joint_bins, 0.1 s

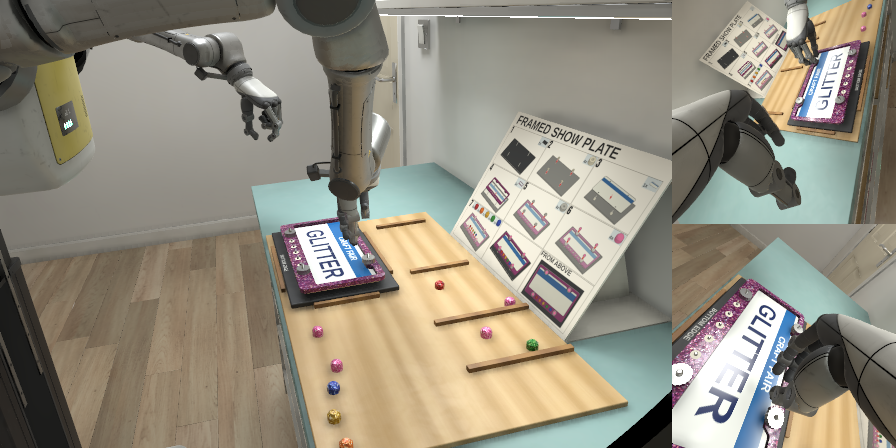R joints 95 31 -130 99 26 2 63, 559 35 87, 1 -4 -100, 8 100 -4, 13, tips 16 37 134, 26 66 135, 7 66 135, -11 44 71. L joints -20 97 2 137 83 -36 -1, 431 386 212, 0 0 -100, -71 71 0, 18, tips 16 -27 122, 17 -75 124, 7 -47 80, -11 -43 72. Torso joints 790. Base. Camera 364 -862 500, 17 91 -39, 98 -21 -7

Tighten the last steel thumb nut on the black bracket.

128 121 121 103 104 168 125 37 128 128 128 128 128 128 128 128 128 129 128 128 127 129 130 128 129 128 128 44 128 128 128 128 128 128 128 128 128 128 128 128 126 128 128 128
